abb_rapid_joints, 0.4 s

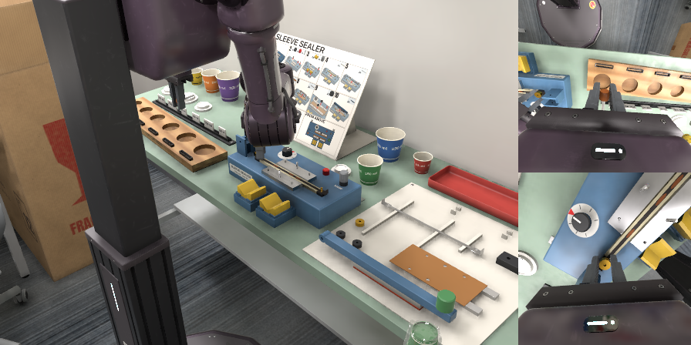R joints 10 -3 -43 78 -54 -85 -34, 342 70 81, 0 0 -100, -76 -65 0, 21. L joints 53 84 -91 133 -62 -28 129, 248 295 190, 0 0 -100, 5 100 0, 17. Torso joints 948. Base. Camera -479 -870 779, 56 65 -52, 73 -68 -6
T_ROB_R: MoveAbsJ [10.0,-3.2,-42.7,77.6,-53.9,-84.8,-33.9], vmax, fine, tool0;
T_ROB_R: g_MoveTo 20.6;
T_ROB_L: MoveAbsJ [52.7,84.1,-91.1,132.9,-62.3,-27.7,128.8], vmax, fine, tool0;
T_ROB_L: g_MoveTo 16.7;
Set_torso [947.5];
Set_base [0.0,0.0,0.0];

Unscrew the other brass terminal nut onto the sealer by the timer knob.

T_ROB_R: MoveAbsJ [10.0,-3.4,-42.7,77.3,-53.6,-85.0,-33.6], vmax, fine, tool0;
T_ROB_R: g_MoveTo 35.6;
T_ROB_L: MoveAbsJ [52.7,84.0,-91.1,132.9,-62.3,-27.7,128.8], vmax, fine, tool0;
T_ROB_L: g_MoveTo 0.0;
